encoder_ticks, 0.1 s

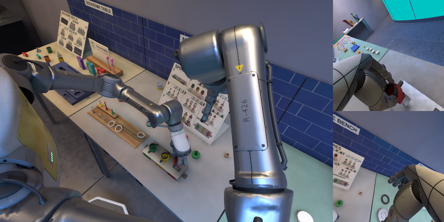R joints 77 63 -36 105 -109 99 -129, 600 -208 500, 0 0 -100, 100 0 0, 104, tips 9 -10 133, 25 112 135, 7 113 135, -11 113 131. L joints 52 22 -61 98 68 -63 -20, 549 -99 111, 0 0 -100, 6 100 0, 25, tips 15 -29 134, 25 -70 135, 6 -70 135, -11 -46 60. Torso joints 870. Base. Camera 274 -473 892, 35 60 -72, 87 -49 1
2920,2769,1639,3245,803,3177,577,104,9,-10,133,25,112,135,7,113,135,-11,113,131,2637,2300,1353,3164,2823,1336,1822,25,15,-29,134,25,-70,135,6,-70,135,-11,-46,60,870,0,0,2048

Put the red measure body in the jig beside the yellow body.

2920,2769,1639,3245,804,3177,577,104,9,-10,133,25,112,135,7,113,135,-11,113,131,2617,2288,1342,3135,2813,1362,1795,10,13,-55,125,23,-55,130,6,-58,130,-11,-46,60,870,0,0,2048
